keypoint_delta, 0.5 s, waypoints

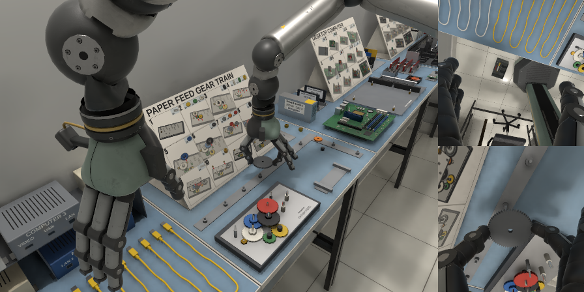R 101 548 751, 2 100 -1, 98 -2 -18, 52, tips 0 -37 145, 23 91 138, 0 33 146, -23 82 143. L -114 306 286, 0 100 0, 49 0 87, 126, tips 0 76 145, 23 -74 147, 0 -74 147, -23 -74 147. Base. Camera 1426, -3 55 84, 100 5 0

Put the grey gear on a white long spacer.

R536486420522499520474500479t500506499i500500500m500491498r500500500 L500500500 B500500500
